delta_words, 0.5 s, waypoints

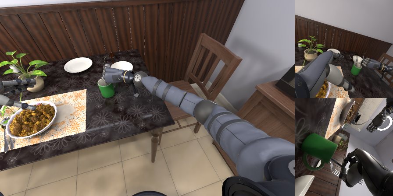R -214 431 583, -48 17 86, -88 -5 -48, 0, tips 18 36 106, 20 52 108, 7 44 63, -10 43 56, -22 42 51. L -413 337 327, 72 53 44, 38 22 -90, 96, tips 15 12 123, 21 -106 124, 4 -106 125, -13 -107 122, -28 -104 102. Camera 580, 0 74 67, 100 0 0

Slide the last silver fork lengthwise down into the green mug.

R down 30 near 3 tipaway 0t500506497i501494496m500500501r500500500l500500500 L right 0
